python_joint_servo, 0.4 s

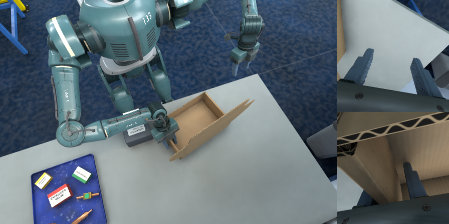R joints 71 24 -97 107 42 -77 85, 457 -31 26, 44 5 -90, -11 99 0, 34. L joints 89 93 -85 130 85 -84 42, 347 384 179, 20 2 -98, -9 100 0, 60. Torso joints 388. Base. Camera 656 -146 876, -37 19 -91, 48 87 -1
right.servo_j([1.238, 0.413, -1.699, 1.860, 0.738, -1.347, 1.480])
right.gripper.move(0.034)
left.servo_j([1.551, 1.631, -1.481, 2.262, 1.477, -1.473, 0.726])
left.gripper.move(0.060)
torso.move(0.388)
base.move(0.000, 0.000, 0.000)

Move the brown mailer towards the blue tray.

right.servo_j([1.353, 0.441, -1.628, 1.983, 0.867, -1.462, 1.487])
